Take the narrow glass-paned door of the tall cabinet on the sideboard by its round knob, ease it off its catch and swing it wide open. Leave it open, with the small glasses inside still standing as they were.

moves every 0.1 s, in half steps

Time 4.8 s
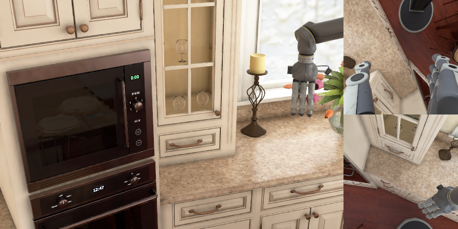C523 R627660648500600500476500403152t500408676i530590678m500590678r470590678e693566578

hold
Ri500503499r500503499
Ri500513494r500513494
Ri500520490r500520490
Ri500527483r500527483
Ri500521485r500521485
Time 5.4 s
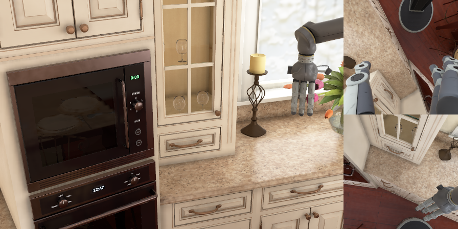C523 R627660648500600500476500403152t500407676i530610668m500590678r470610668e693566578

Ri500513489r500513489
Ri500507494r500507494
hold
Rt500501500m500499500
R494502502506498500500t500509500m500491500
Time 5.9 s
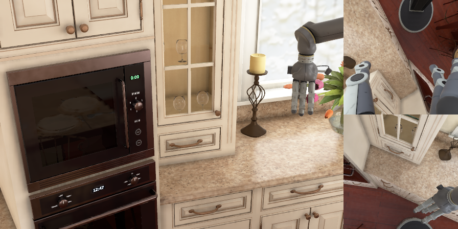C523 R627660648500600501476501403152t500408676i530625657m500589678r470625657e693566578

R486506506514496500500t500512500m500488500
R476514509522494501500t500511499m500489499
R464520513530492501500t500509499m500490499
R453524519536492501500t500507500m500489500
R445528523536492501500t500507500m500488500
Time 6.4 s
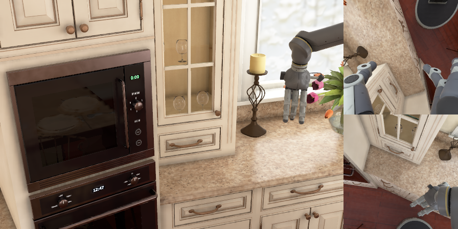C523 R618665653499597526482525405122t500424676i530625657m500570678r470625657e692566577

R441530524536490501500t500507500m500488500
R441532526536490501500t500507500m500488500
R441530524536490503500t500508500m500488500
R441530524536490503500t500508500m500488500
R443532525536490501500t500509500m500488500
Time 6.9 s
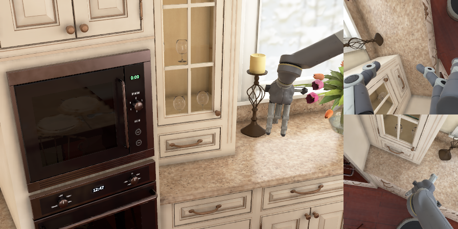C523 R601673661495583555490555417093t500434676i530625657m500551678r470625657e683568582

R441534526536490501500t500509499m500495500
R441534526536490501500t500510499m500495500
R441532524536490501500t500510500
R443532527538490503500t500510500
R443534527538490503500t500505500m500499500
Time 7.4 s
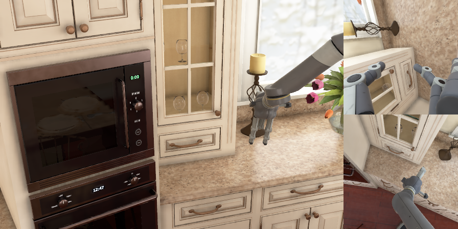C523 R585682669489561579496579439073t500448676i530625657m500544678r470625657e666575588

R441534526536490501500t500505500i500498502m500490499r500498502
R441532526536490501500i500500501m500499500r500500501
R441532528538490501500t500506500i500499501m500494500r500499501e416558514
R443534529538490501500t500503500i500500499m500505500r500500499
R443534529536490503500t500502500m500504500
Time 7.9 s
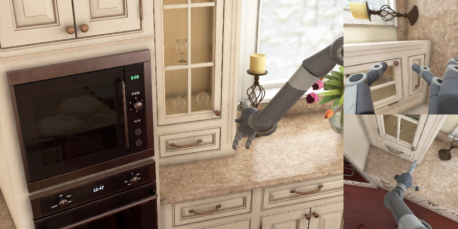C523 R569691677482532593500595467065t500453676i530621660m500541678r470621660e643590592

R441534528536490503500i500504496r500504496
R447532527536490501500i500503497r500503497
R455528523536490501500i500503497r500503497
R466520517530490501500i500503497r500503497
R478514511522494501500i500503497r500503497
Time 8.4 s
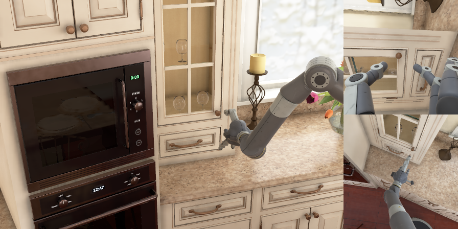C523 R557697683474506596500600494067t500453676i530619662m500544678r470619662e623611590

R488508508512496500500i500503497r500503497
R494504504i500506495r500506495
hold
Ri500507493r500507493
Ri500503497r500503497
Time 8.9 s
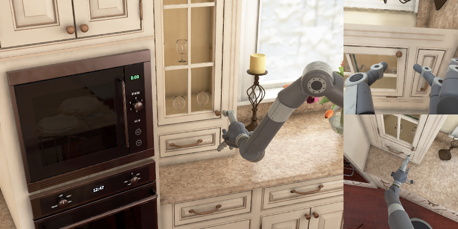C523 R555698683472500596500600500067t500453676i530623659m500544678r470623659e620615589

Ri500502498r500502498
Rt500501500m500499500
R498498516t500505500i500503497m500495500r500503497
R491496536e501510524
R487494556500502500500t500505500m500495500e503514534
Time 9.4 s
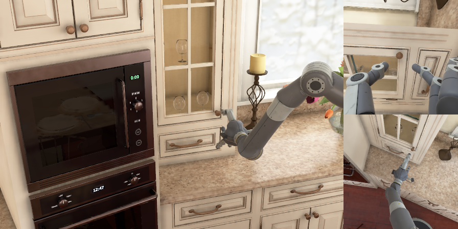C523 R554698689473500596500600500060t500457676i530621660m500540678r470621660e621616592

R486494568t500505500m500495500e503518538
R486494566t500505500m500495500e501518534
R488494558t500505500m500495500e501516530
R489494544500500500500t500505500m500495500e503512526
R493498530t500505500m500495500
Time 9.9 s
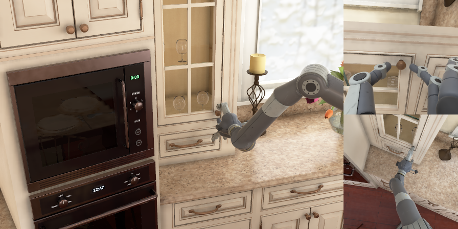C523 R550696704474500597500600500046t500463676i530621660m500533678r470621660e621621601

R496500518t500505500m500495500
R496500510t500505500m500495500
Rt500505500m500495500
R500500504t500505500m500495500
Rt500505500m500495500
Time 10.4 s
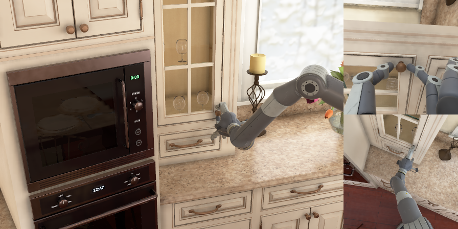C523 R549696707474500597500600500032t500470676i530621660m500525678r470621660e621622602

Rt500505500m500495500
Rt500505500m500501500
Rt500505500m500501500
Rt500505500
Rt500503499m500494499
Rt500507497i500500499m500485496r500500499
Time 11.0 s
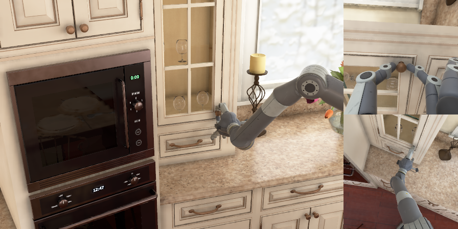C523 R549696707474500597500600500026t500476676i530621660m500525678r470621660e621622602

R500500498t500512495i500496503m500478492r500496503
R502500494t500514495i500494505m500478492r500494505
R504498486t500515495i500495504m500478492r500495504
R505498480i500496503r500496503
R505498472i500496502r500496502
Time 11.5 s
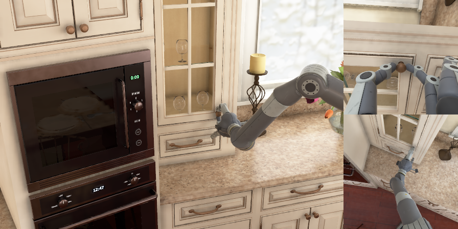C523 R550696705474500596500600500022t500477676i530612667m500523678r470612667e621621601

R505500466t500514495i500497502r500497502
R505500452i500498501r500498501
R506500440i500495503r500495503
R502500424
R496500414e497484460
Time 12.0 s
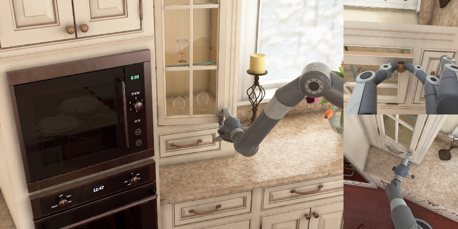C523 R551696692474500596500600500022t500477676i530606671m500523678r470606671e620617592

R488500406i500496502r500496502
R483500402
R473500399
R465500399i500497501r500497501e489506450
R455500401e487512454
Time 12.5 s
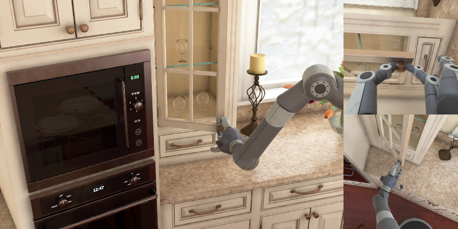C523 R546696663474500596500600500022t500477676i530600674m500523678r470600674e618615579

R448500407i500497501r500497501e485518454
R440500410i500496502m500478491r500496502e483526456
R432500414e481534457
R428500422e481540461
R426500430
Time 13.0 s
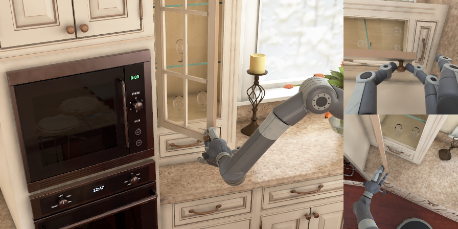C523 R531696640474500597500600500022t500477676i530596676m500523678r470596676e614623567

R428500442
R429500450
R433500458
R439500466
R447500473
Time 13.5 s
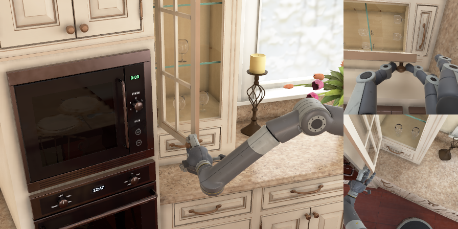C523 R510696625475500597500600500022t500477676i530595676m500522678r470595676e608639560

R454500481
R462500485
R470500489
R480500493
R488500496
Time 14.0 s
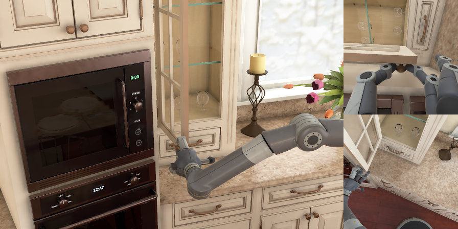C523 R501696621475500597500600500022t500477676i530595676m500522678r470595676e606651558

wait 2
Rt500513495m500479492
Rt500506498m500490497
Rt500499500m500500501
Rt500498500m500501500
Rt500497500m500503500
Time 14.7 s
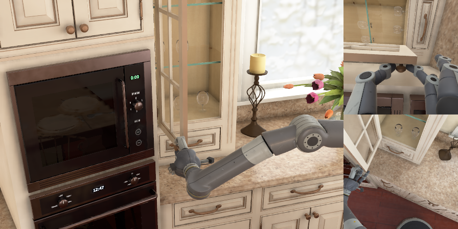C523 R500696621474500597500600500026t500475676i530595676m500524679r470595676e606651558

Rt500497500m500503499
Rt500493500i500510495m500507500r500510495
Ri500517491m500505500r500517491
Ri500522486r500522486
Ri500518487r500518487
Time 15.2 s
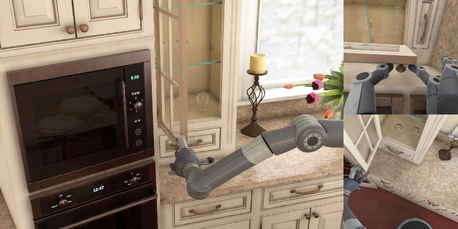C523 R500696621474500597500600500038t500469676i530608670m500530678r470608670e606651558

hold
R502498494i500507494r500507494
R504498482
R509500464
R515500446i500501499r500501499e505486480
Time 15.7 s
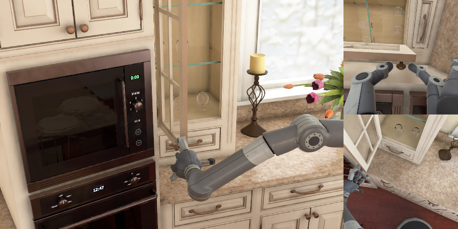C523 R501696617474500596500600500040t500467676i530624658m500530678r470624658e607650556

R526500433i500501499r500501499e509476468
R538500423e513468454
R550498423e517458454
R560498430e519452458
R562500444e519456466
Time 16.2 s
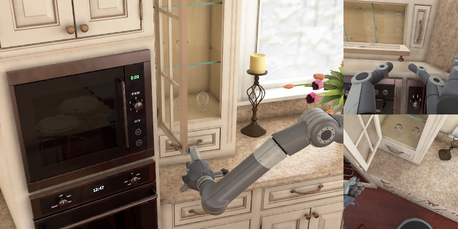C523 R512696597473500596500600500040t500467676i530624657m500530678r470624657e611639545

R553500455
R539500469
R524500483
R512502492
hold
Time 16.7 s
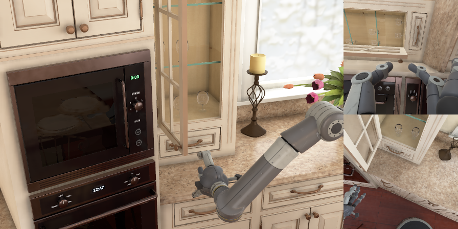C523 R522696589473500596500600500040t500467676i530624657m500530678r470624657e614633541

hold
hold
hold
hold
hold
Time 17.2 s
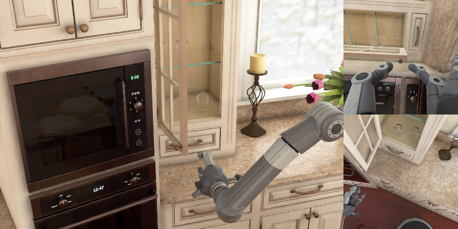C523 R522696589474500597500600500040t500467676i530624657m500530678r470624657e614633540

hold
hold
hold
hold
hold
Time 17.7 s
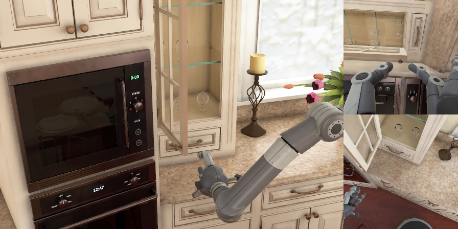C523 R522696589474500597500600500040t500467676i530624657m500530678r470624657e614633540

done
